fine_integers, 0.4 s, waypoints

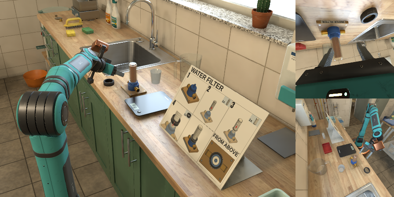R 517 486 124, 77 28 -57, -34 94 0, 72. Base. Camera -93 -766 771, 47 73 -50, 84 -54 0
51687,48558,12357,-3788,21521,1990,7221,0,0,0

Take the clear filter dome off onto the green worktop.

55902,45868,13357,-3797,21564,1899,6465,-1,-1,0
